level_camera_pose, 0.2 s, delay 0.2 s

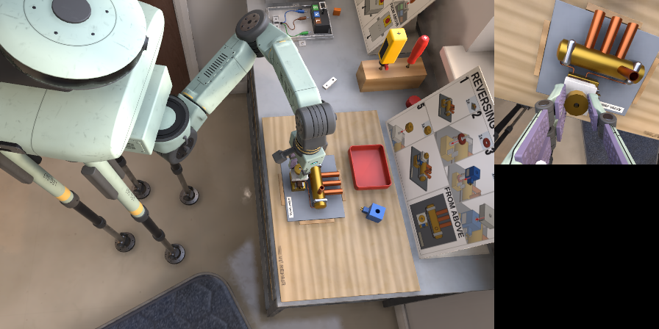R 143 951 405, 0 100 -1, 37 -1 -93, 27. Base. Camera 1053, 0 92 40, 100 0 0
R536738351500600499537499407027 B500500500

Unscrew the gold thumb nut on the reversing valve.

R536738351500600499566499425001
